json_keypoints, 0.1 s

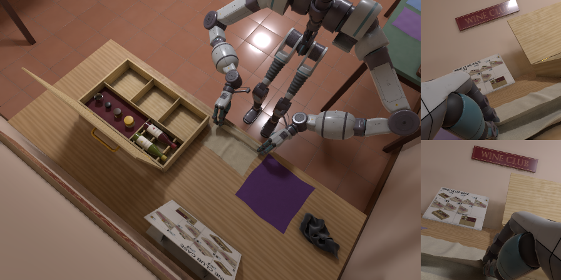R 671 -111 857, 59 33 -73, 80 -15 58, 0, tips 21 49 154, 30 65 155, 6 64 155. L 670 159 857, 57 -27 -78, -81 1 -59, 0, tips 20 -47 154, 30 -62 155, 6 -60 154. Base. Camera 1327 168 2197, -37 -18 -91, -59 81 8
{"right": {"points": [599.3, -150.9, 944.7, 662.6, -109.4, 851.1, 678.6, -112.5, 862.7], "thumb": [21.2, 49.1, 154.0], "index": [29.9, 64.7, 155.1], "middle": [5.7, 64.3, 155.0]}, "left": {"points": [601.9, 191.7, 950.2, 661.7, 159.3, 850.7, 677.8, 159.1, 862.5], "thumb": [19.9, -47.2, 154.1], "index": [30.3, -61.8, 154.7], "middle": [6.3, -59.9, 153.9]}, "base": [0.0, 0.0, 0.000]}

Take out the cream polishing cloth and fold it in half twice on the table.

{"right": {"points": [607.2, -154.3, 962.1, 668.1, -110.0, 868.2, 684.4, -113.0, 879.4], "thumb": [22.2, 64.8, 148.5], "index": [29.2, 55.1, 151.6], "middle": [5.7, 58.9, 152.4]}, "left": {"points": [611.0, 192.0, 967.9, 668.1, 160.5, 866.6, 684.6, 160.2, 878.0], "thumb": [22.5, -63.1, 149.2], "index": [29.2, -52.4, 151.0], "middle": [6.5, -57.0, 152.4]}}
